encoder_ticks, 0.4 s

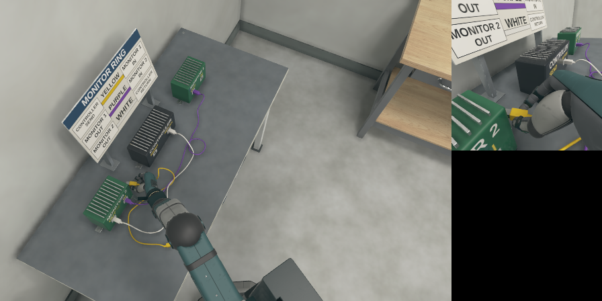R joints 92 61 93 -31 61, 74 -700 73, 51 -53 -68, -72 -69 0, 3, tips 17 34 124, 17 60 126, 7 45 63. Torso joints 713. Base. Camera 136 -66 1454, -28 -36 -89, -83 56 3
3093,2746,3103,1694,2739,3,17,34,124,17,60,126,7,45,63,713,0,0,2048

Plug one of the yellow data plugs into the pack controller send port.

3149,2720,3145,1677,2727,1,22,61,113,21,32,112,7,45,63,713,0,0,2048
